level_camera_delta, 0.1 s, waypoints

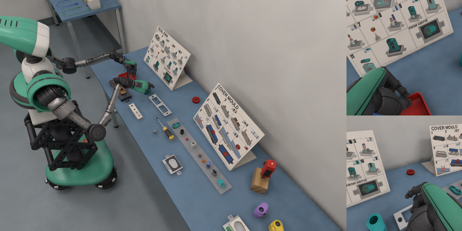R -167 1104 1152, 13 79 60, 98 -2 -19, 58, tips 15 -3 124, 15 97 126, 6 44 74, -10 40 66, -21 39 60. L -283 1208 1387, 15 96 -25, -85 0 -52, 0, tips 15 -39 125, 17 -53 126, 6 -45 63, -10 -42 56, -22 -42 51. Base. Camera 1237, 1 77 63, 100 -1 0

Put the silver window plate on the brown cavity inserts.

R511503483494481501499t500501500i500500499m500500500r500500500l500500500 L500500500t501490497i501510497m500501500r500500500l500500500 B500500500
